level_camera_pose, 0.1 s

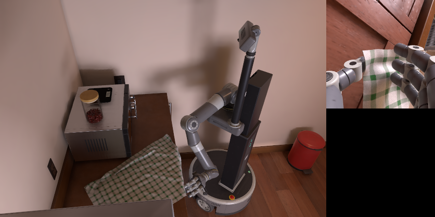R 119 1384 854, -71 -21 -67, 53 -79 -32, 40, tips 0 -33 176, 30 31 178, 0 31 178, -30 31 178. Camera 2166, -1 64 77, 100 1 0
R530846464429479433553421468040t500500500i500500500m500500500r500500500

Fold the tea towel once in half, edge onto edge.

R530846464428479433553421468025t500513496i500493498m500493498r500493498
